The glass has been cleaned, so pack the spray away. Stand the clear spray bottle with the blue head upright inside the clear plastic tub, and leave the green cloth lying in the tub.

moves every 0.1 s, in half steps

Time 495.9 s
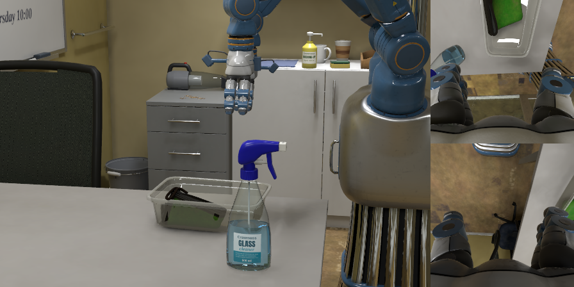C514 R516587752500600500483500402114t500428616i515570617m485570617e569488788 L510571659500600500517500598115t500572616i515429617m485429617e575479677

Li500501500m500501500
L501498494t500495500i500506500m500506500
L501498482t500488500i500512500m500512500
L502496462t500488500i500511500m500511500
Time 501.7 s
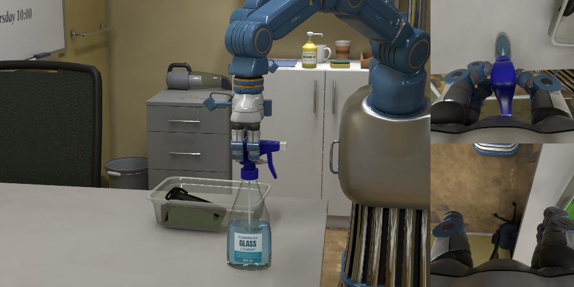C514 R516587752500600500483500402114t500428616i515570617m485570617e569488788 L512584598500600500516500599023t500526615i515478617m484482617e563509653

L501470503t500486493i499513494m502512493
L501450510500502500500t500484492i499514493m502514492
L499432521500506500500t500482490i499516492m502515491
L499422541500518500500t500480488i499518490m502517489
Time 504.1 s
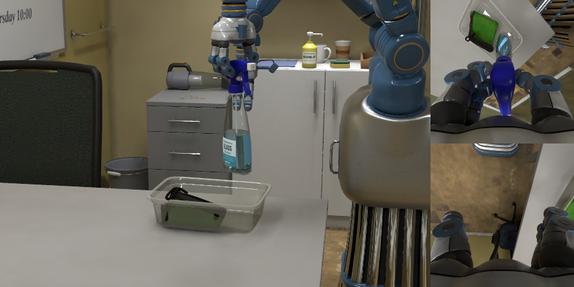C514 R516587752500600500483500402114t500428616i515570617m485570617e569488788 L506553670500600500586500551022t500525615i515478617m484482617e580475679

hold
hold
hold
hold
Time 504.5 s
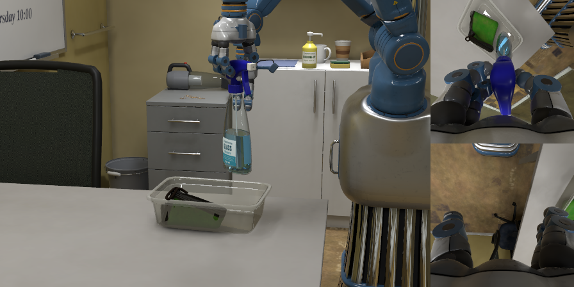C514 R516587752500600500483500402114t500428616i515570617m485570617e569488788 L506553670500600500586500551022t500525615i515478617m484482617e580475679

L502506501t500481490m503517489
L503518499500502500500
L503536499500504500500
L503550499500506500500
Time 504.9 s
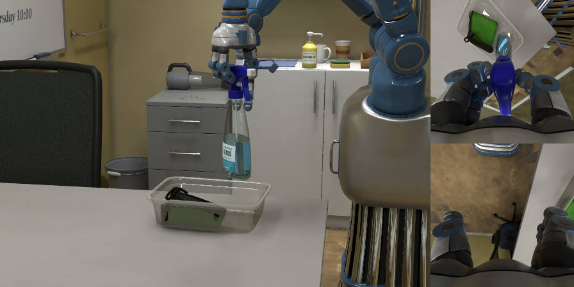C514 R516587752500600500483500402114t500428616i515570617m485570617e569488788 L507558670500600500587500549023t500525615i515478617m485482617e578476679

L503560499500508500500
L504562500500510500500
L502556501e482516487
L502550501500504500500
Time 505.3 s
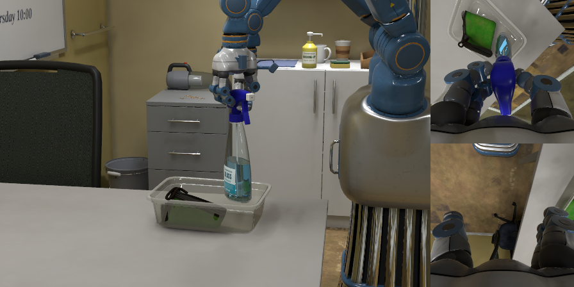C514 R516587752500600500483500402114t500428616i515570617m485570617e569488788 L507570670500600500590500544023t500525615i515478617m485482617e574479677

L503542499
L502534501
L502528501
L500522500
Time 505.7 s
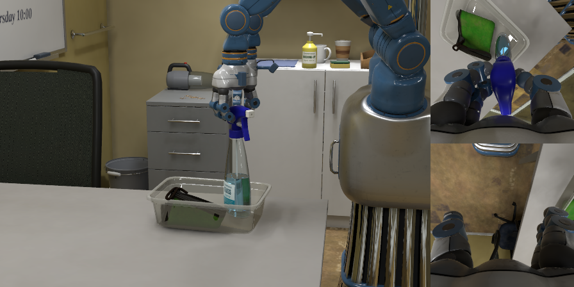C514 R516587752500600500483500402114t500428616i515570617m485570617e569488788 L507581670501600500590499543023t500525615i515478617m485482617e570482676

L500512500
L503506499
hold
hold
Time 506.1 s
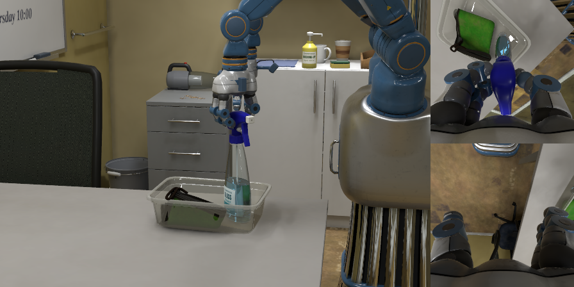C514 R516587752500600500483500402114t500428616i515570617m485570617e569488788 L507583670501600500590499543023t500525615i515478617m485482617e569483676

hold
hold
L500500500t500488494i499512494m502511494
Lt500498499i500502499m500502499
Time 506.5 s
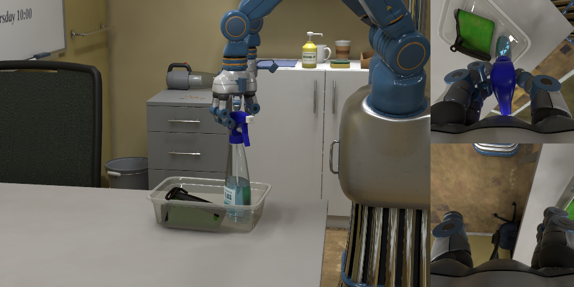C514 R516587752500600500483500402114t500428616i515570617m485570617e569488788 L507583670500600500590500543023t500525615i515478617m484482617e569483676

Lt500501500i500499500m500499500
Lt500501500i500499500m500499500
Lt500502500i500498500m500498500
Lt500502500i500498500m500498500
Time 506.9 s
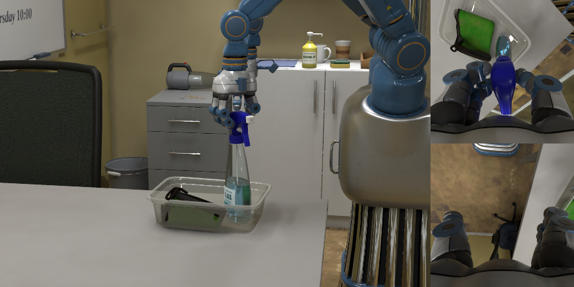C514 R516587752500600500483500402114t500428616i515570617m485570617e569488788 L507583670501600500590500543027t500528615i515476617m484480618e569483676

Lt500508500i500492500m501489500
Lt500509500m501488500
Lt500510500
hold
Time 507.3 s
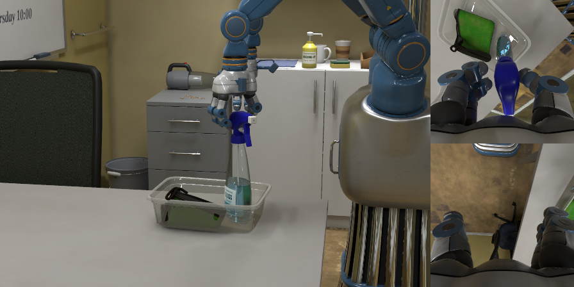C514 R516587752500600500483500402114t500428616i515570617m485570617e569488788 L507583670501600500590499543040t500535616i515470617m485473618e569483676

L500494500i500496500m500494500
L500486500t500507500i500491500m500490500
L502474501t500511500i500486500m500486500
L502458501t500516500i500482500m500482500
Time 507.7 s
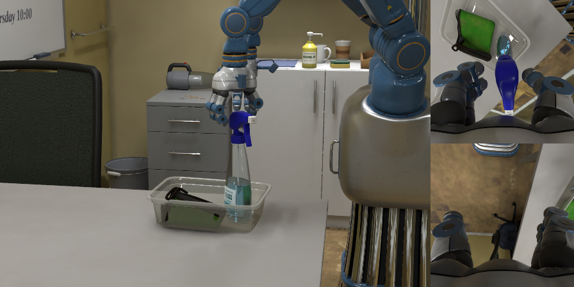C514 R516587752500600500483500402114t500428616i515570617m485570617e569488788 L507580670501600500590500543058t500543616i515463618m485462618e570482676

L502440501t500518500i500480500m500480500
L502422501t500519500i500480499m500480499
L510416503t500518500i500479499m500480499
L524418510i500486500m500486500
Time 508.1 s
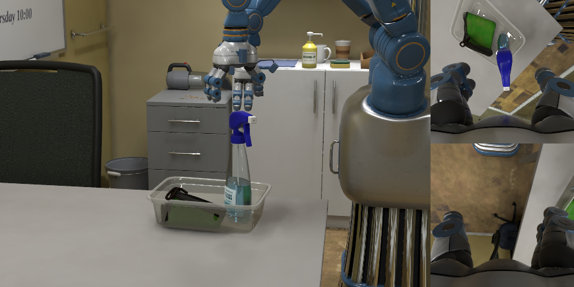C514 R516587752500600500483500402114t500428616i515570617m485570617e569488788 L508564671500600500590500543101t500564616i515441618m485441618e577477678

L537428513
L545448515t500503499i500495499m500494499
L542466516500500500500i500497500
L529478510
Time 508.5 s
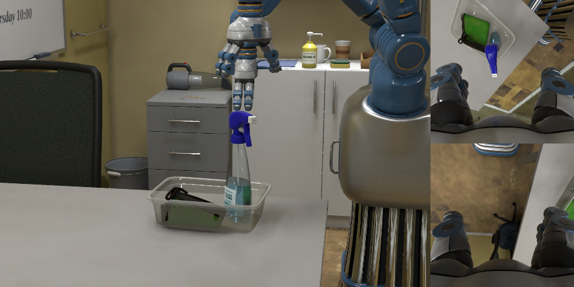C514 R516587752500600500483500402114t500428616i515570617m485570617e569488788 L517552674500600500590500543115t500571616i515431617m485431617e589471679

L517488506t500501500
Lm500499500
hold
hold
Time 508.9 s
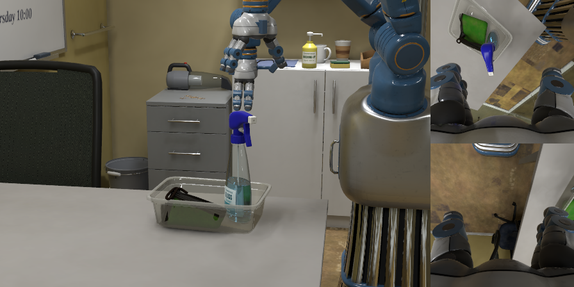C514 R516587752500600500483500402114t500428616i515570617m485570617e569488788 L519551675500600500590500543115t500572615i515430618m485429617e592471679

hold
hold
hold
hold
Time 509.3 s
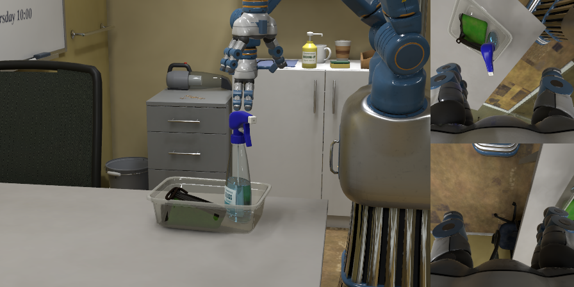C514 R516587752500600500483500402114t500428616i515570617m485570617e569488788 L519551675500600500590500543115t500572616i515430618m485429617e591471679

hold
hold
hold
hold
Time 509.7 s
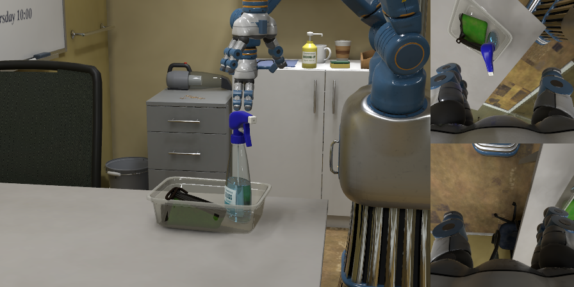C514 R516587752500600500483500402114t500428616i515570617m485570617e569488788 L519551675500600500590500543115t500572616i515430618m485429617e591471679

done
